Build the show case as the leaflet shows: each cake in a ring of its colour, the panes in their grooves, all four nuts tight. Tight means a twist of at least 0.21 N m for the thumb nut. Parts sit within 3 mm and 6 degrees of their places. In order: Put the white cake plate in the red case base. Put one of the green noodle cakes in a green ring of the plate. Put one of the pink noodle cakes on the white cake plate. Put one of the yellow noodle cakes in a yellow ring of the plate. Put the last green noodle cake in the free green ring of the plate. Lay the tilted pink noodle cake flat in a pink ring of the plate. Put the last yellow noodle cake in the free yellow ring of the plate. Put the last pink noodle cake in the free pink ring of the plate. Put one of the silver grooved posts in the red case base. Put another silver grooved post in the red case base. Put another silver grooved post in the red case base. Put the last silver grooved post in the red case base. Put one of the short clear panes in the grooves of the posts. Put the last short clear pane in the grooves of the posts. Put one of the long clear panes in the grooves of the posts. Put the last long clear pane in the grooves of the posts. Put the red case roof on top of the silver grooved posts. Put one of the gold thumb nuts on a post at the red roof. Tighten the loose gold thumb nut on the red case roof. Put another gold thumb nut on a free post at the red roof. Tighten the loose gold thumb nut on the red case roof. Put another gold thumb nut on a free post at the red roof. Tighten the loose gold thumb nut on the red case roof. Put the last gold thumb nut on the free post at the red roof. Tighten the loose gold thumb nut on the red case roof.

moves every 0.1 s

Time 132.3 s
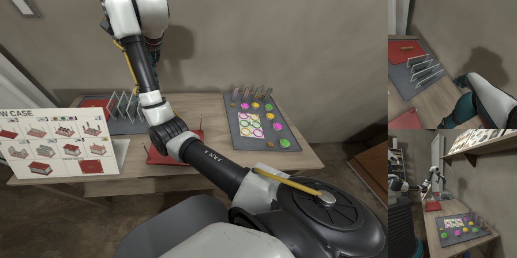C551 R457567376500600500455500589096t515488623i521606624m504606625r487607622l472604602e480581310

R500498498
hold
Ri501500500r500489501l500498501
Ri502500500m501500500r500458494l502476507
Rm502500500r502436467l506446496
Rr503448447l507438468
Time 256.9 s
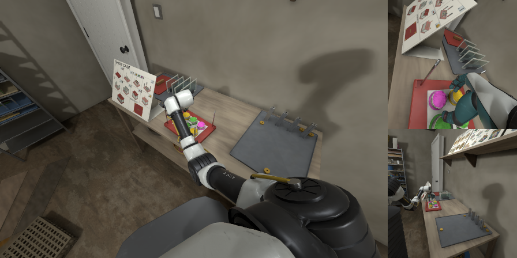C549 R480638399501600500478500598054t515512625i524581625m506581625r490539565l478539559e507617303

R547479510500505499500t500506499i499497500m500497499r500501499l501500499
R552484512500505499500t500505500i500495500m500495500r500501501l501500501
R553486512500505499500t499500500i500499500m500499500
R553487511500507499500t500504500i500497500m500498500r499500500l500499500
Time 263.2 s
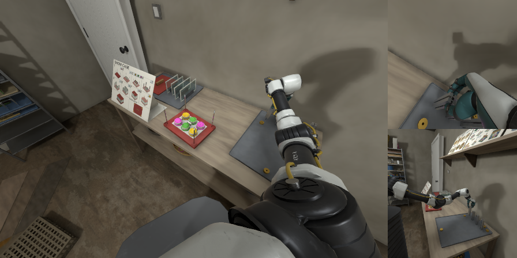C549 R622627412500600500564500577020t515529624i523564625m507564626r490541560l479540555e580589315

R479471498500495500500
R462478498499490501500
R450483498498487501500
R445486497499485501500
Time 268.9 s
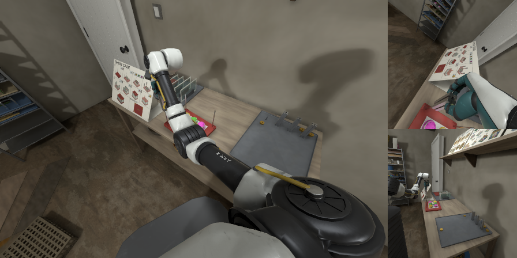C549 R455602397502600501425501566021t515529624i523564626m507564626r490542559l479541554e494593317

R502513498499500502500t500510497i500495498m499495498
R504529497499500503500t501513497i500494498m499494498r499501498l500500499
R504541496l500501498
R502542497t501514496i499494498m500493497
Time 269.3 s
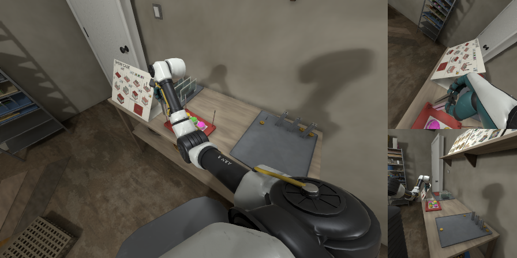C549 R456612396499600500425499566019t515530624i524564625m506564626r490542558l478541553e497599315

R500540497500500499500r500501498l500501498
R500534497500500498500t502512496i499493498m500492497
R499522497500500497500
R499513497500500496500
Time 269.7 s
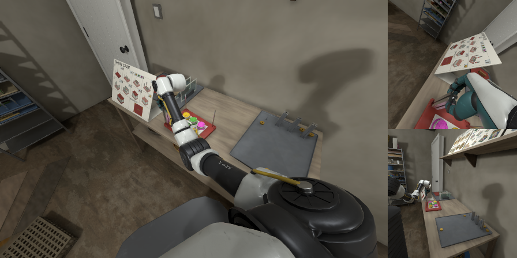C549 R457625396501600500425500566019t515531624i524564625m506565626r490543556l478542551e499605311

R499508497500500496500
R500507497500500497500
R500505498
R500503498
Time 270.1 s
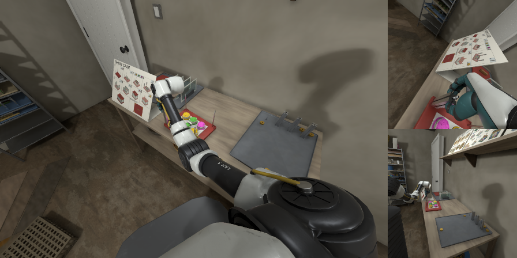C549 R457629396505600501425503566019t515530624i524564625m506565626r490543556l478542551e498605311

R499501498500500504500
R499500497499500508500
hold
hold
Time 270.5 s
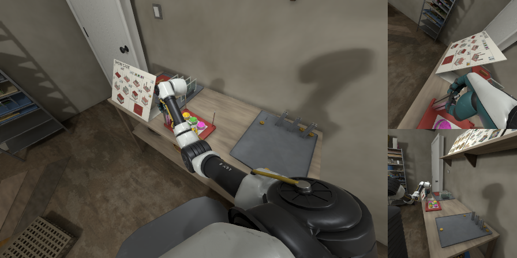C549 R456630396498600500425498566019t515530624i524564625m506564626r490543556l478542551e500607311

hold
Rt501506499i499496499m500496499
Rt500501500i500501500m500500501
Rt500498500i500502500m500502500
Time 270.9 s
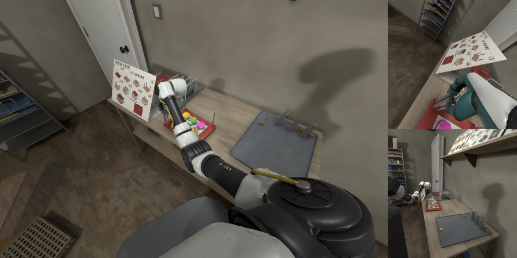C549 R456630396498600500425498566021t514529624i524565625m506565626r490543556l478542551e500607311

Rt501496500i500504500m500504500
Rt501493500i500507500m500508499r500499502l500499501
Rt501493500r500500504l501498505
Rt500496500m500504499r500499503l500499503
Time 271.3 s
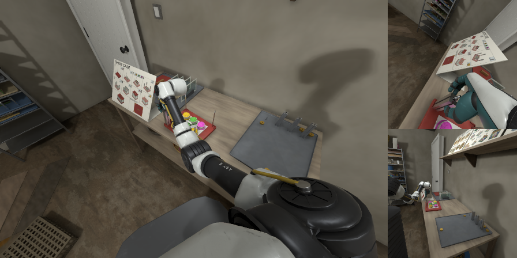C549 R456630396498600500425498566034t515523624i524571625m506572626r490542558l478541552e500607311

Rr500498506l501498506
R500491499
R500479499r500500504
R501468500r500500502l500500502
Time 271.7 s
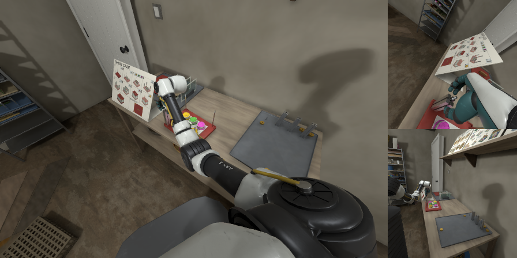C549 R456625396498600500425498566036t515521624i524572626m506573625r490541564l479539558e500605311

R502463500500501501500r500500502
R513469501500504500500t500499500i500501500m500501500
R531479504500509500500
R546490507500512500500t500497500i500502500m500502500
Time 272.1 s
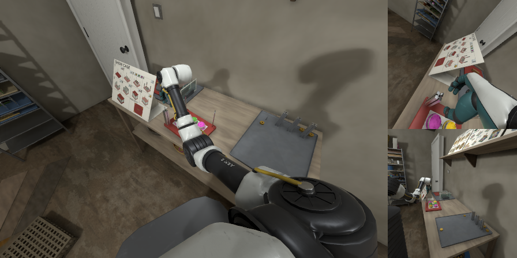C549 R465614398497600500431498572038t515521624i524573626m506573625r490541565l478539559e502603315

R554498509499512500500
R555502509499511500500i500502500m500502500
R554504510500511500500
R553504510500512500500
